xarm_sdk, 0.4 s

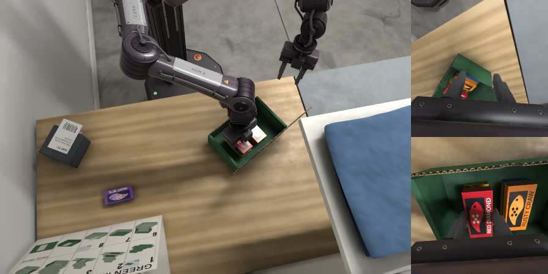R 604 -256 54, 14 -2 -99, 8 100 -1, 44. L 587 -8 172, 11 -27 -96, 90 44 -1, 51. Base. Camera 753 -583 1054, -23 24 -94, 71 71 1
right.set_servo_cartesian([604.2, -255.9, 54.3, -179.7, 7.9, 175.3])
right.set_gripper_position(338)
left.set_servo_cartesian([587.1, -8.0, 171.7, -179.2, 16.8, 116.1])
left.set_gripper_position(391)
base.move(0.0, 0.0, 0.0)

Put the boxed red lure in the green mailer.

right.set_servo_cartesian([603.5, -256.0, 42.1, -179.8, 8.0, 175.4])
right.set_gripper_position(261)
left.set_servo_cartesian([586.7, -7.8, 172.0, -179.2, 16.9, 116.1])
base.move(0.1, -0.2, 0.0)
